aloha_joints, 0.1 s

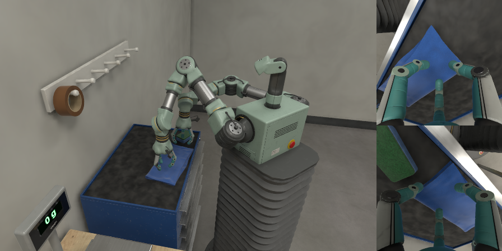R joints 96 -15 -103 72 -105 88 95, 443 196 74, 0 8 -100, -82 58 5, 71, tips 0 -45 147, 37 22 147, -37 21 147. L joints 124 -4 128 136 73 50 -17, 295 403 83, 0 0 -100, -41 91 0, 45, tips 0 30 147, 26 -16 147, -26 -15 146. Torso joints 468. Camera -624 885 918, 71 -49 -51, -56 -83 1
[2.168, -0.061, 2.227, 2.367, 1.271, 0.868, -0.299, 0.31, 0.000, 0.030, 0.147, 0.026, -0.016, 0.147, -0.026, -0.015, 0.146, 1.675, -0.258, -1.793, 1.256, -1.837, 1.531, 1.649, 0.50, 0.000, -0.045, 0.147, 0.037, 0.022, 0.147, -0.037, 0.021, 0.147, 0.468]

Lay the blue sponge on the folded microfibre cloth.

[2.248, 0.004, 2.092, 2.284, 1.015, 0.922, -0.191, 0.31, 0.000, 0.031, 0.147, 0.026, -0.015, 0.147, -0.027, -0.015, 0.146, 1.671, -0.100, -1.726, 1.336, -1.802, 1.462, 1.504, 0.69, 0.000, -0.057, 0.147, 0.049, 0.028, 0.147, -0.049, 0.029, 0.147, 0.468]
